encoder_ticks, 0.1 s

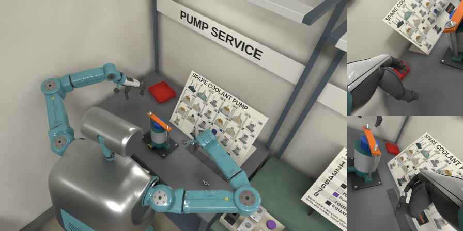R joints 127 70 -101 132 -97 62 -131, 463 -213 157, -5 13 -99, 94 34 0, 8, tips 18 30 107, 18 61 108, 6 45 63. L joints 121 55 -98 100 95 -59 10, 582 223 173, 1 0 -100, -81 59 0, 66, tips 15 -6 125, 24 -87 125, 7 -87 125. Torso joints 201. Base. Camera -255 -453 1240, 58 30 -76, 48 -88 3
3497,2849,896,3547,940,2750,554,8,18,30,107,18,61,108,6,45,63,3428,2674,936,3184,3131,1381,2161,66,15,-6,125,24,-87,125,7,-87,125,201,0,0,2048

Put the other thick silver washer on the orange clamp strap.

3523,2748,913,3523,982,2744,579,0,18,35,104,19,53,104,6,45,63,3427,2674,936,3185,3131,1382,2161,67,15,-6,125,24,-87,125,7,-87,125,201,0,0,2048
